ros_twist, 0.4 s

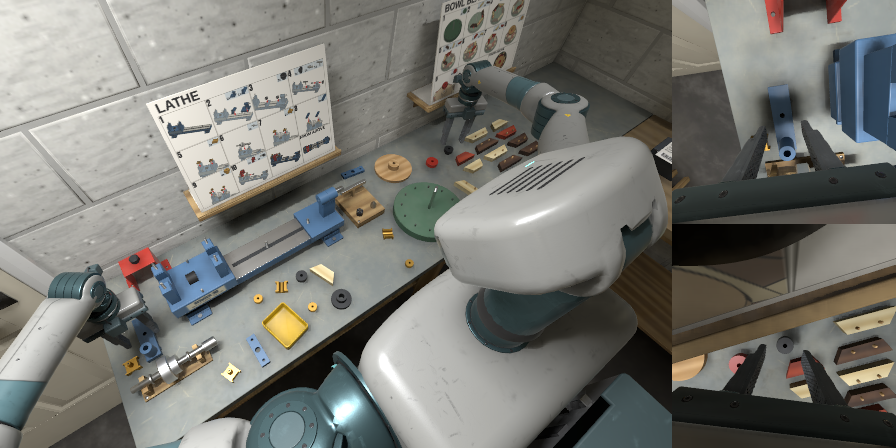R 616 -699 70, 0 1 -100, -42 -91 -1, 59. L 539 457 59, 0 0 -100, 1 -100 0, 57. Base. Camera 48 221 926, 47 -34 -82, -56 -83 1

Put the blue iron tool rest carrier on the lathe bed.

right_twist: {linear: {x: 0.000, y: 0.000, z: 0.000}, angular: {x: 0.00, y: 0.00, z: 0.00}}
right_gripper: {position: 0.059}
left_twist: {linear: {x: 0.000, y: -0.001, z: -0.026}, angular: {x: 0.00, y: 0.01, z: 0.00}}
left_gripper: {position: 0.053}
cmd_vel: {linear: {x: 0.000, y: 0.000}, angular: {z: 0.000}}
